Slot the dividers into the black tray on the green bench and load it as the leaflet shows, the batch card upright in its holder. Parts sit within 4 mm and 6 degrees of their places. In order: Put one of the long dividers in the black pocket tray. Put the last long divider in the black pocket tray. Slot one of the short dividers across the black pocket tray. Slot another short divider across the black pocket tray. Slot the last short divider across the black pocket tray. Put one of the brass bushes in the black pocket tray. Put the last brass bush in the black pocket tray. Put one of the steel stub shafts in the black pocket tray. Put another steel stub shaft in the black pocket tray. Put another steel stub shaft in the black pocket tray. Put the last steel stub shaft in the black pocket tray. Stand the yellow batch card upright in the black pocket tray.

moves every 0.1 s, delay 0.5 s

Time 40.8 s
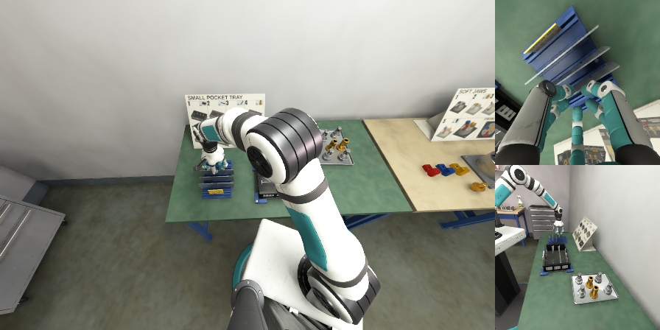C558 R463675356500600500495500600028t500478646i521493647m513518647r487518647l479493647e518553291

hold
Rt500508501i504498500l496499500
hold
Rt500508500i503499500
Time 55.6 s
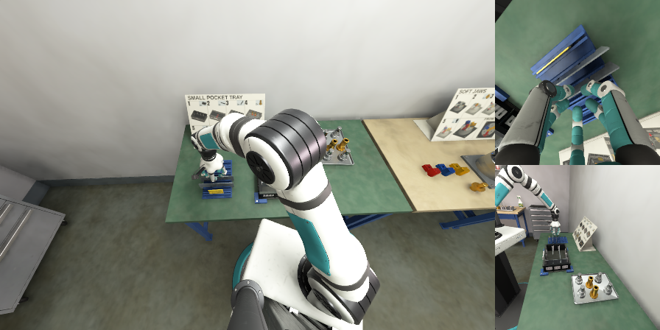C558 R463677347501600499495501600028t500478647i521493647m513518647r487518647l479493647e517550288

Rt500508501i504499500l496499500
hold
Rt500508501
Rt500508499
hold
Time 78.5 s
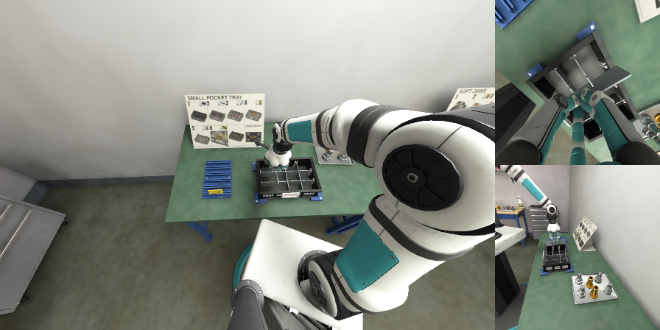C558 R534661348499600508600500507002t500498645i510498648m507511646r494511646l490498649e551531269

hold
hold
R501499499t500521484
hold
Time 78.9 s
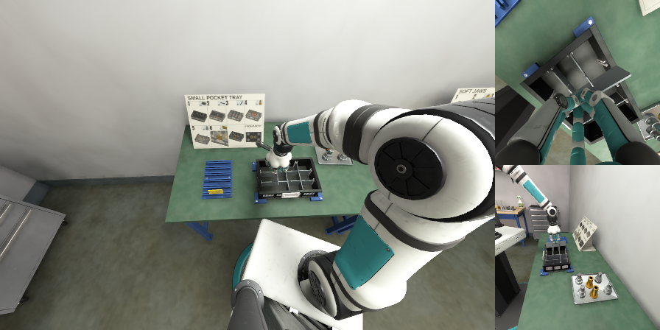C558 R535663348500600508600499506002t500498645i510498648m507511646r494511646l490498649e551531271

hold
R501503498501501502500
R501506498501501503500
R502508498
R501509498500500501500
R500507497
R500505497499500500500
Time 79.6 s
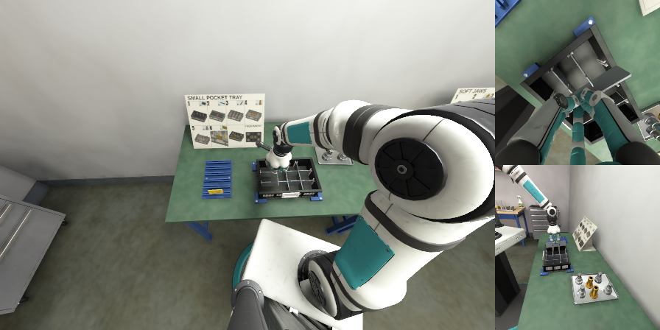C558 R534664348500600508600500505002t500498645i510498648m507511646r494511646l490498649e551531270

R500504498497500500500
R501504500495500500500
R501504502495500500500
R501506502496500500500
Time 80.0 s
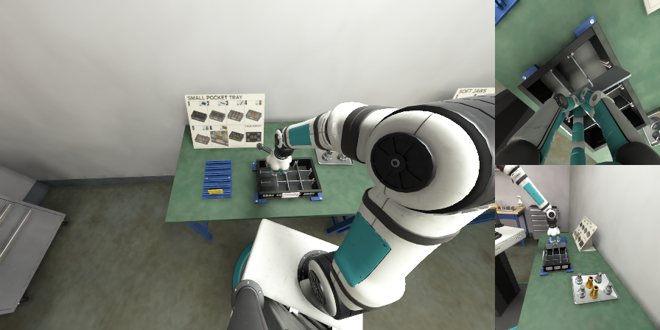C558 R535668348497600509600502505002t500498645i510498648m507511646r494511646l490498649e551532272

R500507501497500500500t500522483r511474481
R500509500
R501512499
R501515499
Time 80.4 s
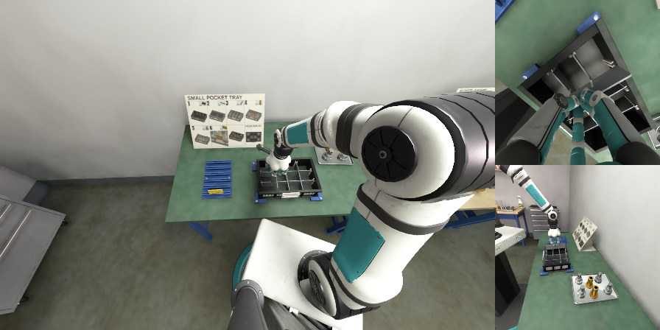C558 R535670348498600503600502504002t500498645i510498648m507511646r494511646l490498649e551533276

R501515499
R500514499
R500514499
R501513499
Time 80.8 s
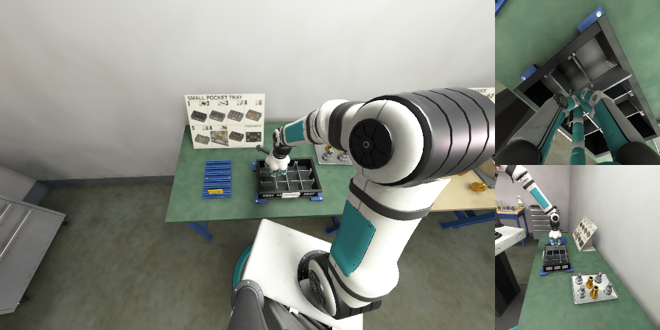C558 R534674348498600499600502504002t500498645i510498648m507511646r494511646l490498649e550536281

R501511499m489476483r511474482
R501508498
hold
R500500499
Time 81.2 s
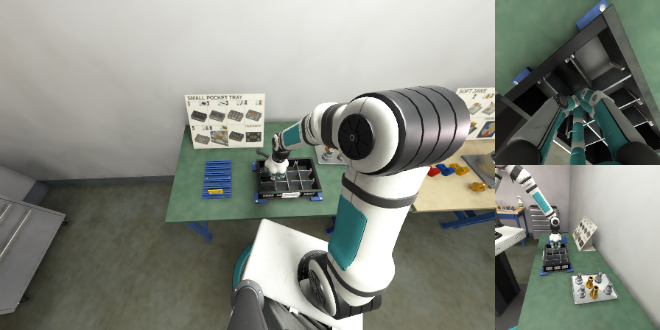C558 R534681348498600499600502504002t500498645i510498648m507511646r494511646l490498649e549538286

R500500499
hold
Rt500517487i476507482m491482488r510481487l526508481
Rt500506496i491503495m497493497r503493496l510503495
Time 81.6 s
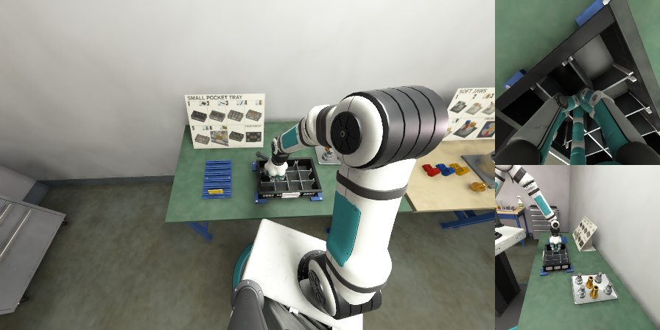C558 R535686348498600500600502504002t500498645i510498648m507511646r494511646l490498649e548541289

Rt500499500i501500500m501500500r499500500l500500499
Rl499500499
Rm500500499r499500500
Rt500499500i500500499m500500499r500500499l499500499
R501499498t500497500i502500499m502501499r498501499l497500499
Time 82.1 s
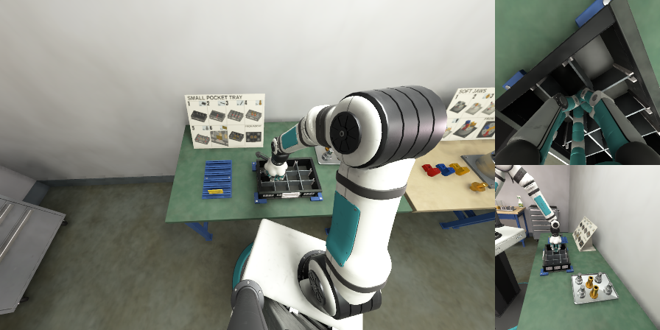C558 R534686348498600500600502504002t500498645i510498648m507511646r494511646l490498649e548541290

R501498498t500490501i506498499m505505500r496504500l493498499
R501496498t500486502i509497498m509508500r492508500l490497498
R501488498t500483503i513496498m509510501r491509500l486495498
R501478499t500485502i516495498m507509501r492509500l483494498
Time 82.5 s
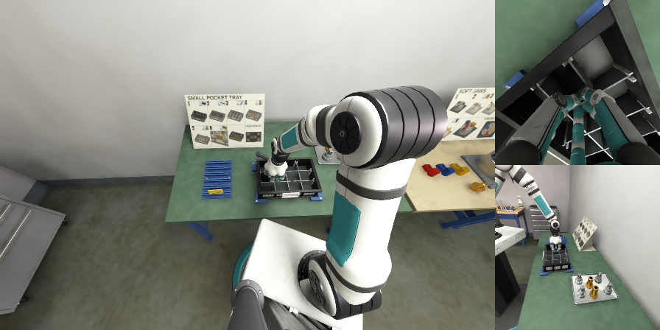C558 R534686349498600500600502504006t500497645i512497649m507513646r493513647l488497649e548541290

R501464500t500487500i512496500m506509500r493508500l486495499
R505455501t500490500i507498501m505506500r495506500l493498501
R518459509502499498500m503503500r498503500l498500502
R531470517504497497500i500500501m501501500
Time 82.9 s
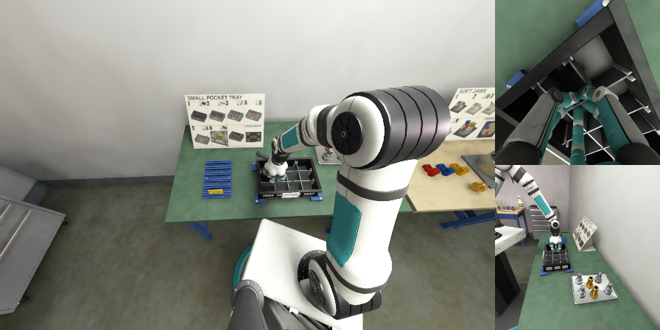C558 R535685348498600500600503504018t500489645i514495647m512517646r489517646l486496646e548540289

R540483522504496497500m499499500r501499500l502500500
R545492525505495496500r502498500l501500500
R546498525505495496500m498498500
R546499526506496496500m498498500r501498500
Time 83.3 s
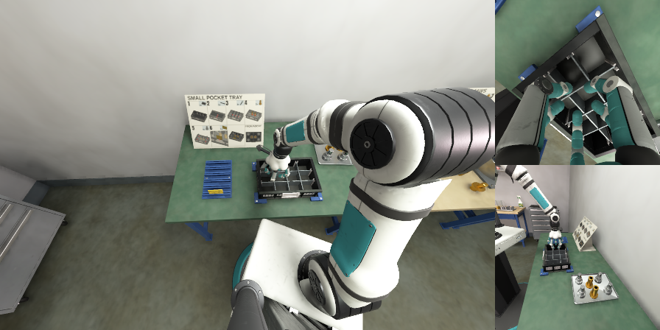C558 R535671349498600500600502504048t500471646i529491646m520528646r480527646l469490645e551535279

R546500525506495495500m498497500
R546499525506495495500
R546499525506495496500m499499500
R546499525506496496500
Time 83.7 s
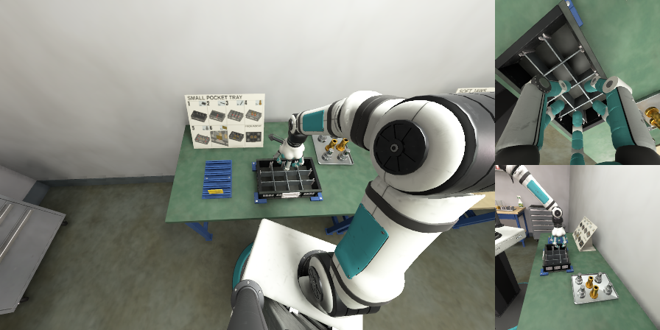C558 R552662358502600506599497510050t500469647i530491647m521528646r480527646l470490646e555534277

R546500525506496496500
R545500525506495496500
R546499525506495495500
R546499525506496495500
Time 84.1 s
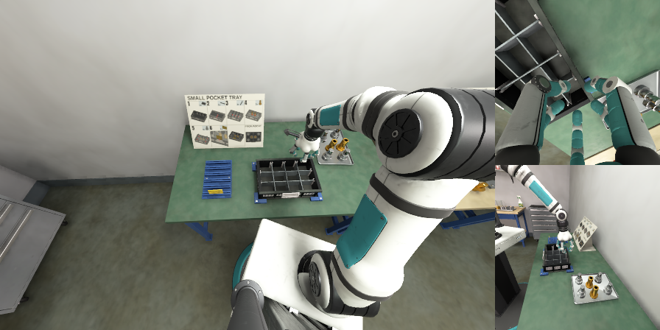C558 R572662370507599515598490517047t500469647i530491647m519525646r481525646l470490646e561536282

R545501524506496496500
R544502524506495496500
R541504522506495496500
R536507519505497497500
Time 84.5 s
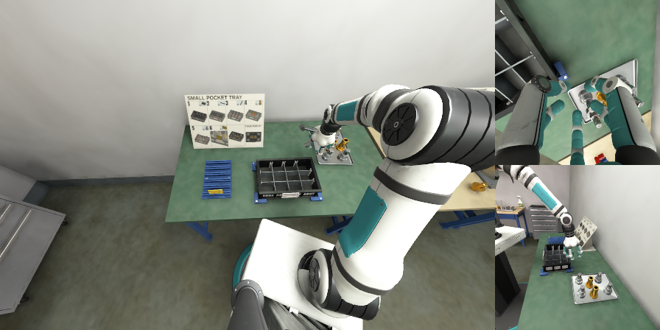C558 R592662382511597523596484523046t500469647i530491647m518525646r481525646l470490646e567540288

R528510514504498497500
R520511510503498498500
R511511505
R505509502
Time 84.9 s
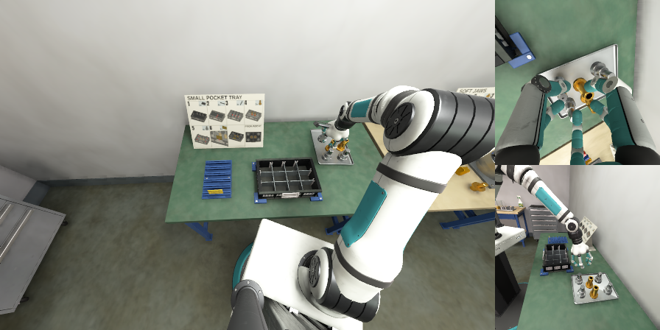C558 R612663394515594532593476528046t500469647i530491647m518525646r481525646l470490646e575546295

R502505500501500499500
R500502499
hold
R500500499
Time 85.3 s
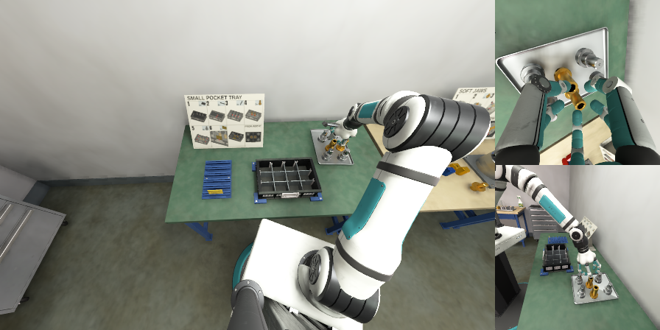C558 R624667401516591538591471530046t500469647i530491647m518525646r481525646l470490646e581552300

hold
hold
hold
R500505498
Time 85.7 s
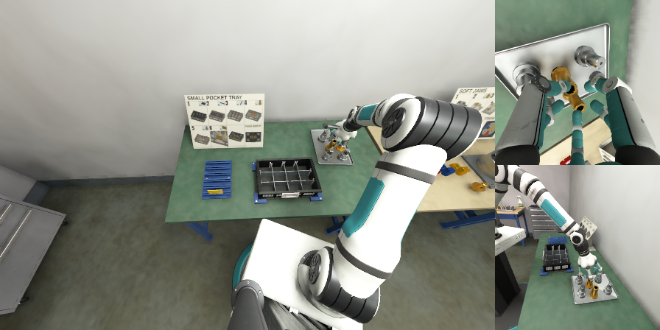C558 R626670402517591539590470530046t500469647i530491647m518525646r481525646l470490646e582554302

R500511497
R500515497
R501516498
R501515499
R500512499
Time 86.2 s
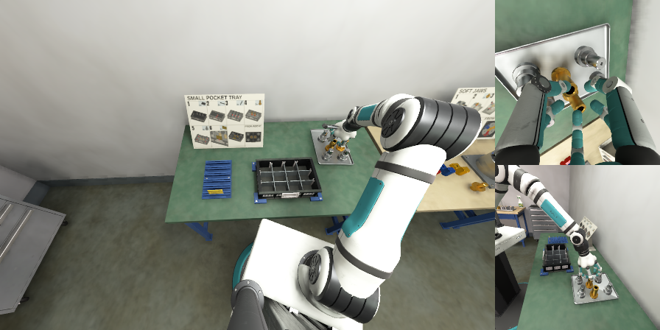C558 R626671402517591539590470530046t500469647i530491647m518525646r481525646l470490646e582555302

R500507499
R500504499
hold
hold
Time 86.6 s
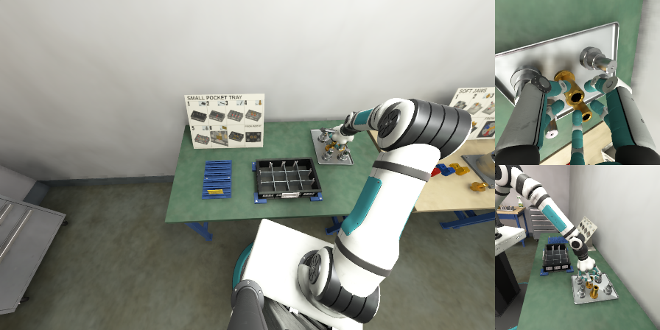C558 R626678402517591539590470530046t500469647i530491647m518525646r481525646l470490646e583557304

hold
hold
hold
R500499498
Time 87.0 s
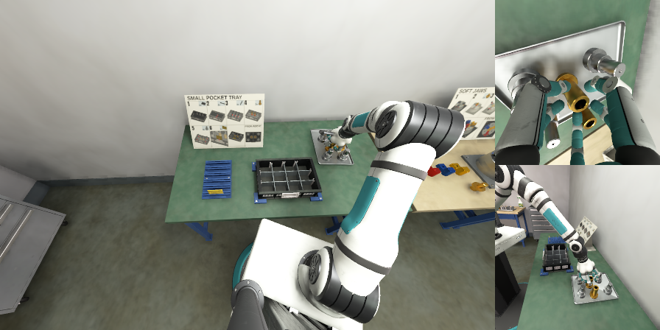C558 R626681402517591539590470530046t500469647i530491647m518525646r481525646l470490646e584559305

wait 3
Rt500503500i497501500m499498500r502498500l503501500
Rt500507500i493502500m496495500r504495500l506502500
Rt500510500i491503500m495492500r506493500l509503500
Rt500508500i490503500m494491500r506491500l510503500
Rt500505500i495501500m497496500r503496500l505502500
Rt500499499i500500499m501501499r503496500l500500499
Rt500508496i489503494m494491494r505493495l509503495
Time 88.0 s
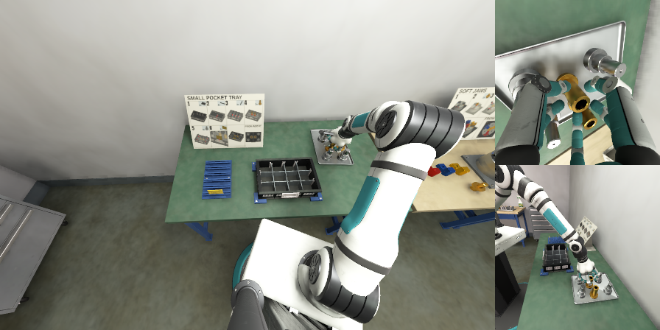C558 R626681402517591539590470530045t500470647i529491647m518525646r482525646l471490646e584559305

Rt500514493i480506489m488483489r510486490l518506490
Rt500519490i474509484m484478485r514481485l524508486
Ri475508485
R501498499501499500500r513482487l523507487
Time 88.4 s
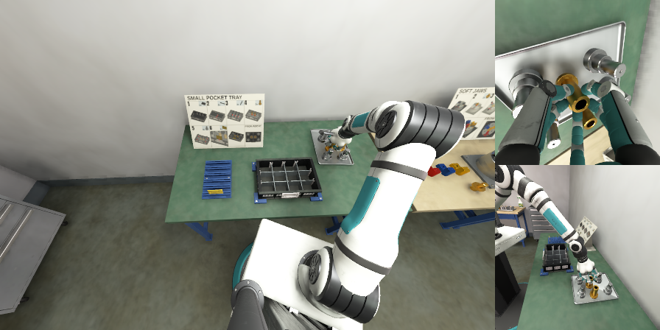C558 R626681402517591539590470530030t500477648i522493648m514520648r487518647l478493648e584559305

Rt500512494i483506491m491484491r509487492l516504492
hold
hold
R500489499500500500500
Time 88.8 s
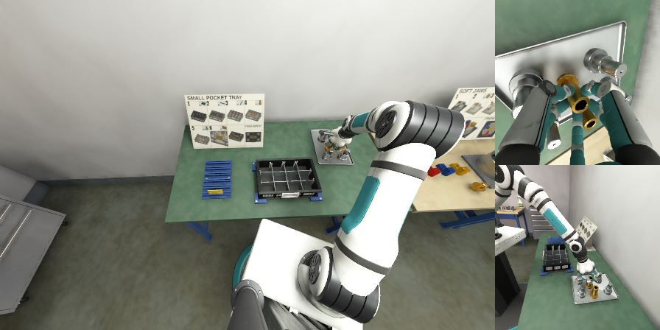C558 R625681402517591538590470530027t500479646i521493646m513519646r488517646l479494646e584559305

R500477499499500501500
R500462500498501501500t500513494i482507490m491484491r511487491l518506491
R500451499498500501500t500515492i480508488m490482489r513485489l520507489
R496447496497499501500t500517491i477509486m489480488r514483487l522508487
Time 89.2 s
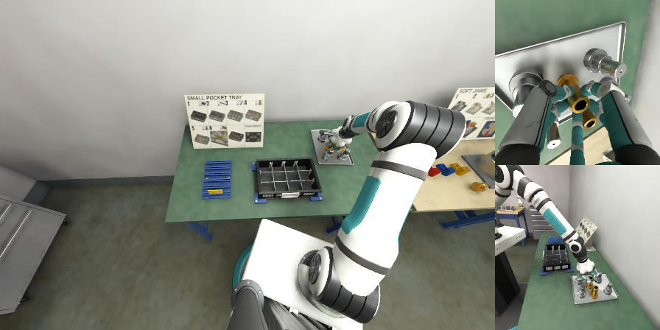C558 R626681402516591539590470531027t500479646i521493647m513519646r488517646l479493646e584559305

R490451492497498501500t500518491m488479487r514482487l523508486
R477464484497495501500
R465479476497491501500l523507486
R458491472498489500500
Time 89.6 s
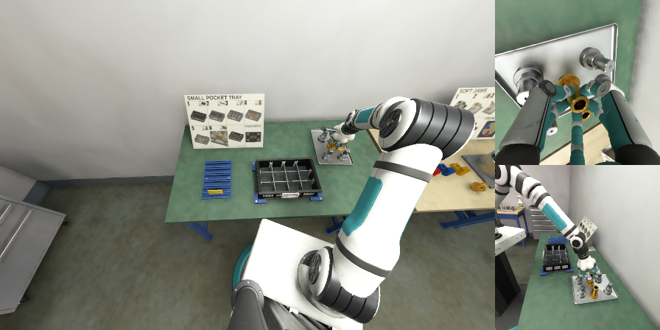C558 R625673402516592537591472531027t500478646i521493647m512518646r487516646l479493646e583555302

R457497471499489500500
R456500471499489501500
R457500471499489501500
R457500471498489500500
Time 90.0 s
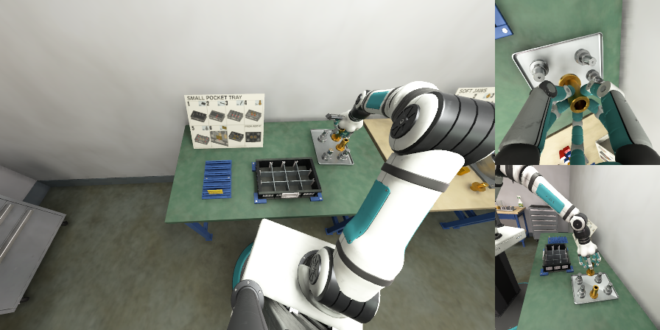C558 R620653398513593534590474536026t500479647i520493647m513518646r488517646l480494646e578546294

R457500471498489500500
R457500470499489501500
R458499470499490501500
R458499471498490501500
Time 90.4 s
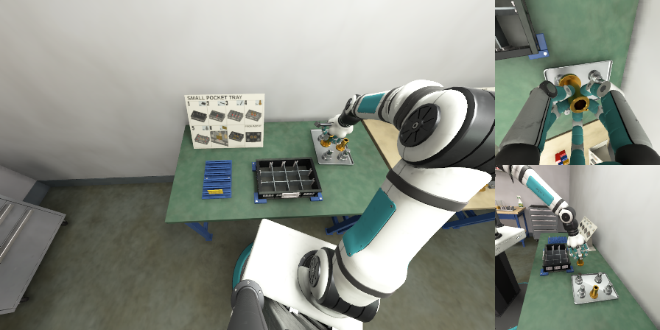C558 R599652385507594533581475553026t500479647i520493647m513518646r488517646l480493646e568536281

R457500471498489501500
R458501471499489500500
R459501472499489500500
R462503474499490501500
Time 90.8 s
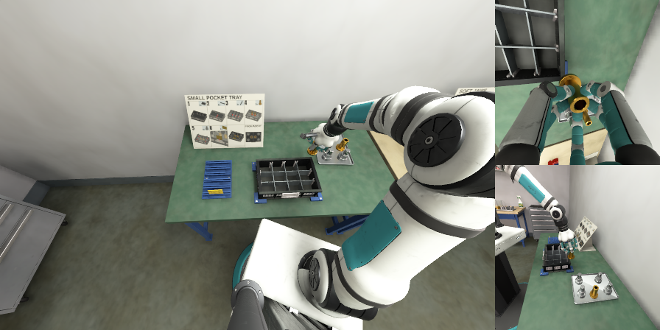C558 R582653374502595532573476564026t500479647i520493647m513518646r488517646l480493646e564532273

R467505477499492501500t500517490i477510485m489479487r513481486l522508486
R473506481499493501500
R480507486499494501500
R488508491
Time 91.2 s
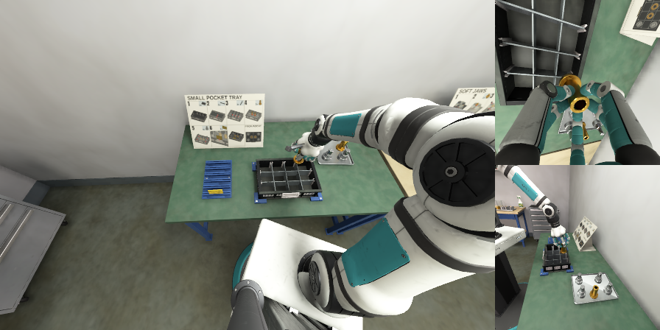C558 R563653361497595531561477576026t500479647i520493647m513518646r488517646l480493646e559529263

R494507495
R498505497500499500500
R500502498
hold
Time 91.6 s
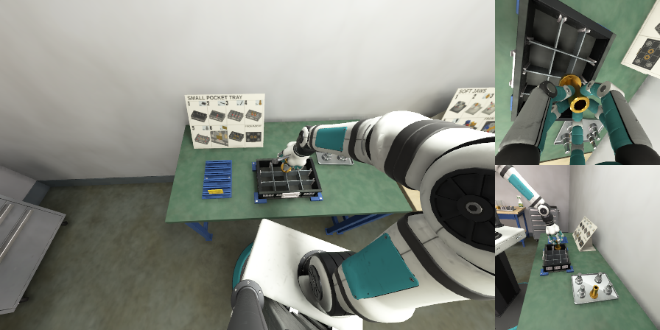C558 R548656352493596529551479583026t500479647i520493646m513518646r488516646l480493646e556528258

hold
hold
hold
hold
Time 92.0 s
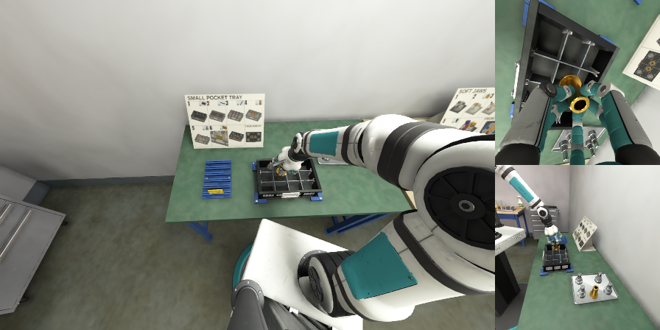C558 R544660349492596528548479585026t500479647i520493646m513518646r488516646l480493646e556528259

R501498499
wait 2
R502502498499500502500
R503506497499500504500i477511486m490479488
R503509497
R502511498
R501512499
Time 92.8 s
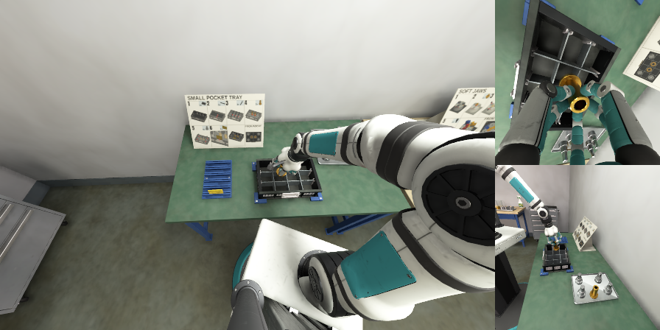C558 R544660349492596528548479585026t500479647i520493646m513518646r488516646l480493646e556528260

R500513499
R500514499
R501516498
R501517498
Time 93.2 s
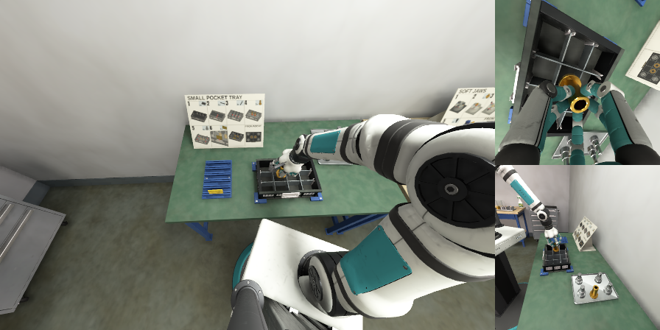C558 R545664349489596527549482585026t500479646i521493647m513518646r488517646l480493646e556529262

R501517499
R500515499
R501512498
R501507498
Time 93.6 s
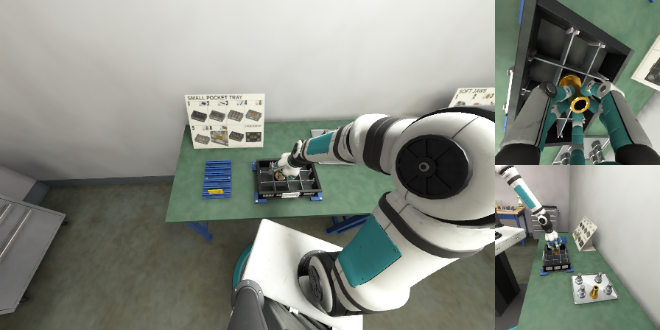C558 R544671349489596527549482585026t500479646i521493647m513518646r488517646l480493646e556531269

R501503498
R501501498
hold
hold
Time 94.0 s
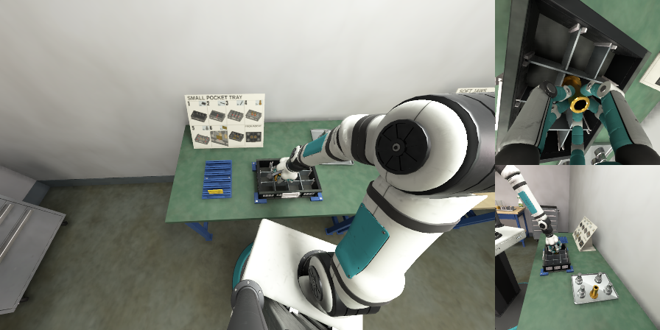C558 R544679349489596527549482585026t500479646i521493647m513518646r488517646l480493646e555533276

R500501499t500513493i482509490m492484492r510485490l517506491
Rt500505498i494503497m497494498r504495497l506502497
Rt500499500i500499500m501500500r499500500l500499500
Ri501500500l499500500
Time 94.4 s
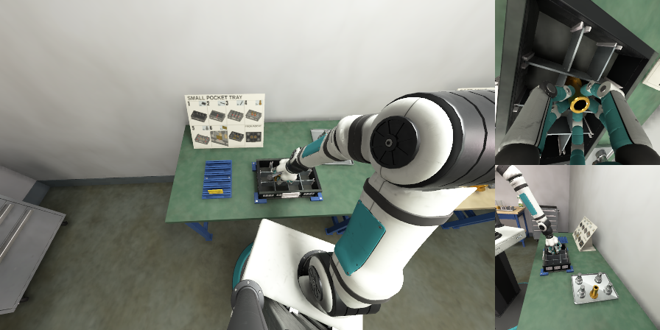C558 R545681349489596527549482585026t500479646i521493647m513518646r488517646l480493646e555534279

R501500499t500499500m500500499r499500500
R501498499i501500500m500500499l499500500
R500497499t500497499i502499499m501502499r499502499l498499499
R500495499t500493499i506498499m504506499r496506499l493498499
R501487499t500492500i507498500m504507500r495507500l492497500
R502477499i505499500m503504501r496505501l494498501
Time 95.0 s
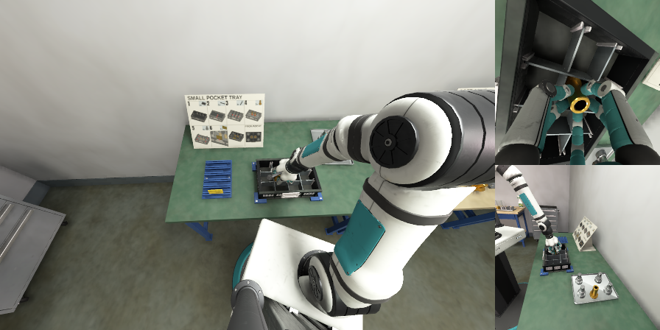C558 R545681349489596527549482585030t500478647i522492647m515519647r487518646l479493646e555534279

R507466502t500498500m501501501l498499501
R514460507500501499500
R527468515501502497500
R540482521501503496500
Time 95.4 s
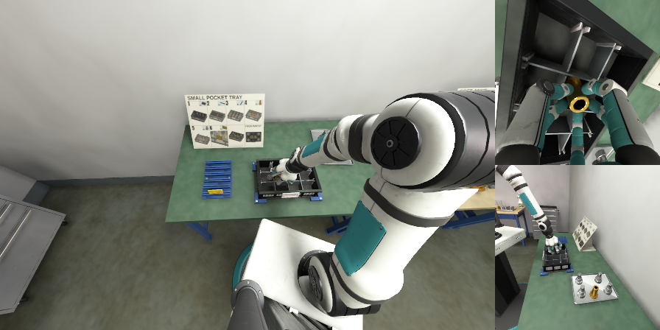C558 R544680349489596527549482585035t500474646i525492646m516521646r486520645l476492646e555534278

R546492525501503496500
R547497526501503495500
R547500526501503495500
R547500525502503495500
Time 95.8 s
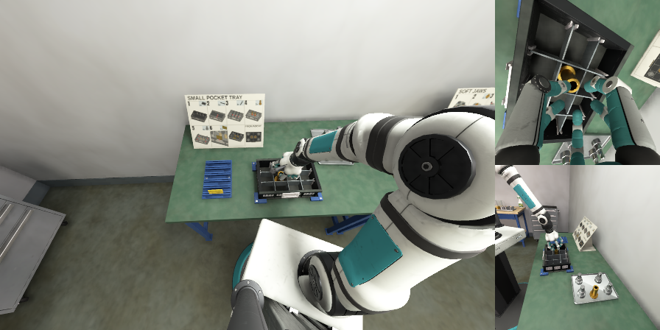C558 R547667351489596527549481585046t500469646i529491646m519525647r482525646l471490647e556530267

R547499525502503495500
R546499525502503495500
R546500525501503494500
R547500525501503494500
